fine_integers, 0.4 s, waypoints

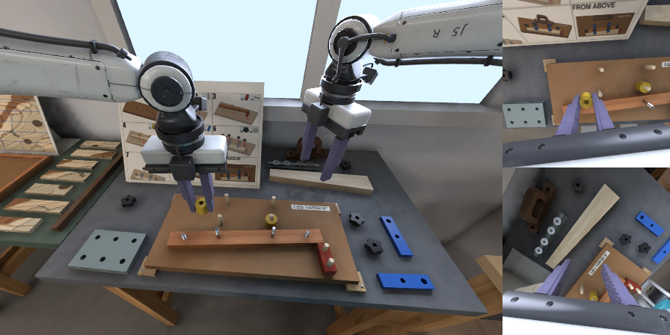R 508 -143 130, -1 1 -100, -90 -44 0, 70. L 403 120 99, 0 1 -100, 6 -100 -1, 26. Base. Camera 153 3 441, 74 3 -67, 3 -100 0
50838,-14310,12983,-26615,16632,168,6980,40275,11974,9891,-31308,-877,-36,2635,0,0,0

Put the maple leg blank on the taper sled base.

56390,-20002,14313,-21483,22975,4,6979,39956,8478,9009,-31387,-861,-68,6,3,-3,0
